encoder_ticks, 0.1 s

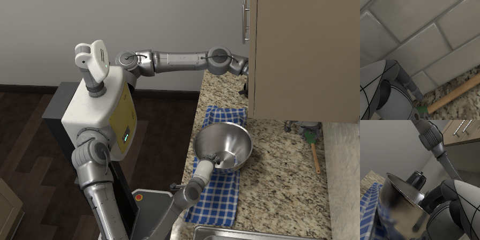R joints 33 60 -72 127 -3 -5 52, 460 -36 95, 19 57 -80, 26 76 60, 42, tips 14 22 134, 25 79 136, 6 80 135, -12 80 131. L joints 82 32 -97 40 -105 37 -130, 877 183 63, 11 1 -99, -99 -13 -11, 13, tips 15 -30 134, 16 -71 135, 7 -47 80, -11 -44 71. Torso joints 822. Camera 660 -923 1409, -21 64 -74, 98 18 -13
2428,2734,1227,3488,2019,1995,2641,42,14,22,134,25,79,136,6,80,135,-12,80,131,2985,2415,940,2506,857,2464,564,13,15,-30,134,16,-71,135,7,-47,80,-11,-44,71,822

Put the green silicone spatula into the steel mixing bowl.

2434,2746,1228,3502,2022,1992,2646,42,13,22,134,25,78,135,7,80,135,-12,80,131,2986,2415,940,2507,857,2464,564,13,15,-30,134,16,-71,135,7,-47,80,-11,-44,71,822
